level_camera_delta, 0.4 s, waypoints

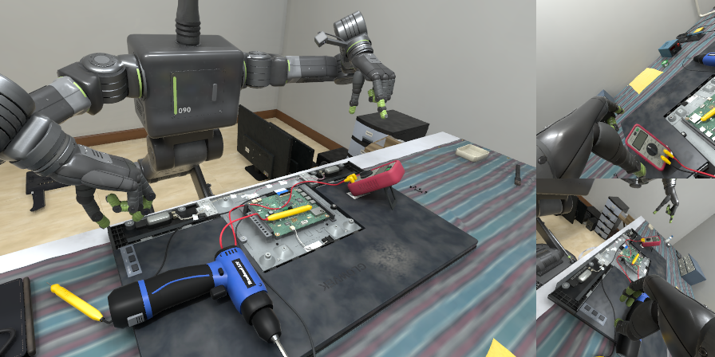R -213 324 379, 1 100 0, 81 -1 58, 31, tips 15 24 124, 24 70 126, 6 70 126, -10 40 66, -21 39 59. L 263 226 708, 10 97 -24, -39 26 89, 69, tips 15 12 123, 15 -101 125, 6 -43 74, -10 -40 66, -21 -39 60. Camera 477, 4 53 85, 100 -8 0

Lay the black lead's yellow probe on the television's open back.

R446531459500462500499t500500500i500500500m500500500r500500500l500500499 L500500500500500500501t500501499i500496498m500500500r500500499l500500500
